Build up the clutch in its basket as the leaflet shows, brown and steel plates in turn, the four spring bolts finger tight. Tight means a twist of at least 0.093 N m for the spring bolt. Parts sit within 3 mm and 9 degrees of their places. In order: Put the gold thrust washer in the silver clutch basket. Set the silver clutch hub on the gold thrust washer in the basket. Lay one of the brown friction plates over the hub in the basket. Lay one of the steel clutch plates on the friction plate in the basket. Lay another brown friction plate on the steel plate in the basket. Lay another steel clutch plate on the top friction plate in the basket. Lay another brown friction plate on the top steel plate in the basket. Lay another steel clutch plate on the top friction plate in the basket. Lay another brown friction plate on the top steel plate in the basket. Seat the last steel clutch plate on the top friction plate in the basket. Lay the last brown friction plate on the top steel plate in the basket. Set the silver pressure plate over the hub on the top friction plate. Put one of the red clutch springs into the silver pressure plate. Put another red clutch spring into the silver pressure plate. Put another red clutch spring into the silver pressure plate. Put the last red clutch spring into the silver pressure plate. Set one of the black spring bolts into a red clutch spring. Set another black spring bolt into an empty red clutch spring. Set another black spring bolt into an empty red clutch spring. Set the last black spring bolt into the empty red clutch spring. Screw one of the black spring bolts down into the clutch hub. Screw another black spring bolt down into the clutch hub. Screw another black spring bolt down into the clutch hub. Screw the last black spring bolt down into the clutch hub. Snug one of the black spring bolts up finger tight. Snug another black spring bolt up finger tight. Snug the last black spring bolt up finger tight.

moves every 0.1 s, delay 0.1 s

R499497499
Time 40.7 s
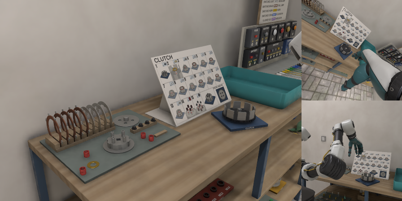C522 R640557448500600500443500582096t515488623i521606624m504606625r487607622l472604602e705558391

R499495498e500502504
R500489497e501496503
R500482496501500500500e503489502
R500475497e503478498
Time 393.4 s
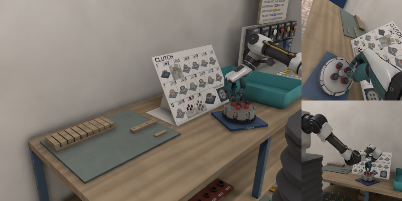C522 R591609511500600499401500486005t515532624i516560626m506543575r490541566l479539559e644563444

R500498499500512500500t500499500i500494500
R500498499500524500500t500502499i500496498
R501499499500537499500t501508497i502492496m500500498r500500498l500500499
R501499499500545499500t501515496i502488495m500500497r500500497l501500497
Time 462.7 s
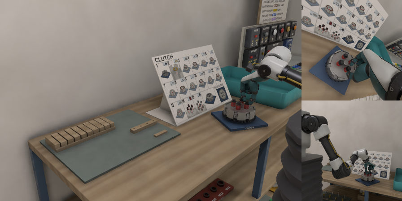C522 R603609504501600500455500589010t515529624i515565625m506543570r490540563l478540557e658579418

R499499499499449501500m500500502r500500502l500500502
R499499500499456501500m500500502r500500502
R498498500499472502500m500500502l501500501
Rm500500502
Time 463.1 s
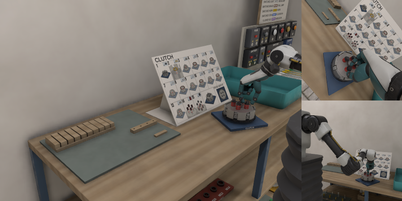C522 R603610504501600501409501542009t515529624i515565625m506543572r490540565l478540559e670569429

Rl501499500
R500498498500500500500m500501502
hold
hold
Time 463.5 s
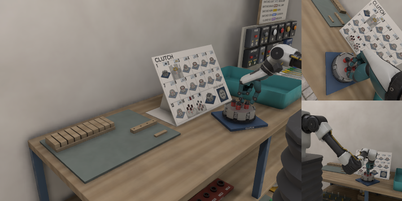C522 R603609504500600500407500537010t515529624i515565625m506543574r490540566l479539559e671568431

hold
hold
R500499500500507500500t500505500i500495500
R500499500500513500500
R499499500500511500500t500505500i500495500
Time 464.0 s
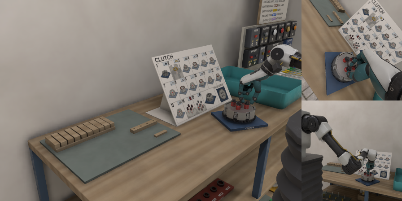C522 R603609504500600500410500543006t515532624i515562626m507544575r490540566l479539559e671568430

R499498499500507500500t500504500i501495500
R499498499500513500500t500501500i501495500
R500499499500524500500t500500499
R500500499500538500500t501506498i501494498m500500499
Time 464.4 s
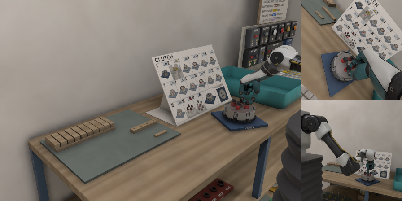C522 R603609504500600500418500558002t514534625i516558626m506544575r490540566l479539559e671570428

R500499499500548499500t502513496i502490496m500500497r500500497l500500498
R500499499501554499500t502516495i502486494
R500499499501556499500m500500497r500500497l501500497
R500499499500557499500m500500497r500500497
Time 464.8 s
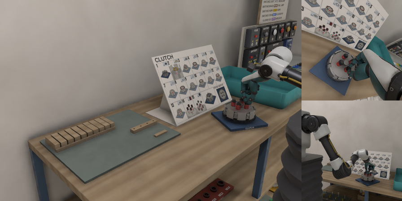C522 R603609504499600500472500596000t514535624i516557625m507544572r490540563l479539557e659579418

R500499499500555499500t503515495m500500497r500500497l501501497
R499499499501537499500m500500497r500500497
R499499499501517499500
Rm500500497r500501497l500500498
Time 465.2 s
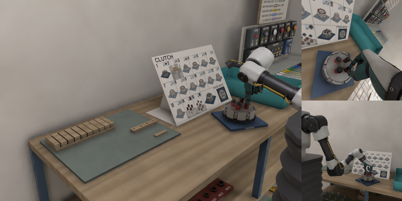C522 R603609504499600501533499595000t514535624i516557625m507544568r490540560l479540554e638583414

hold
Rm500500497l500501498
R500498499499497500500t502508498i501493498m500500499l500500499
R500497499499492500500t500501500i500499500m500500501r500500501l500500501
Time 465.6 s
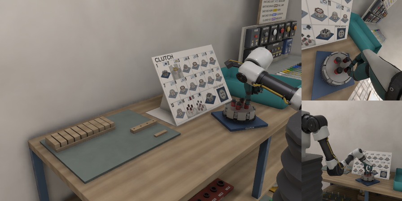C522 R604609504500600501534499594000t514535624i516557625m507544565r491541557l479540552e637583414

R500497500500481500500t500498500i500502500m500500502
R500497500500466500500t500496500i500503500
R500497500500454500500t500496500i500504500
R499498499501449500500
